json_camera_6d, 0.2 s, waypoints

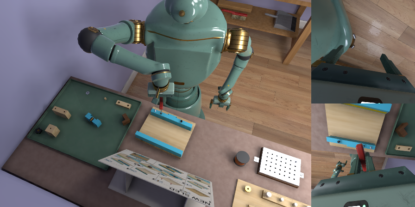R 26 -7 1054, 4 54 84, -100 -2 5, 15. L 467 31 1681, 3 53 85, 99 13 -12, 110. Base. Camera 1871, -3 -53 -85
{"right": {"position": [0.026, -0.007, 1.054], "rotation": [-0.044, 0.842, -0.538, -0.998, -0.017, 0.054], "gripper": 0.015}, "left": {"position": [0.467, 0.031, 1.681], "rotation": [0.169, -0.839, 0.517, 0.985, 0.127, -0.116], "gripper": 0.110}, "base": [0.000, 0.000, 0.000]}

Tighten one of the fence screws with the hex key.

{"right": {"position": [0.026, -0.007, 1.055], "rotation": [0.438, 0.749, -0.497, -0.898, 0.390, -0.204], "gripper": 0.000}, "left": {"position": [0.467, 0.031, 1.682], "rotation": [0.169, -0.839, 0.518, 0.985, 0.127, -0.116], "gripper": 0.110}, "base": [0.000, 0.000, 0.000]}
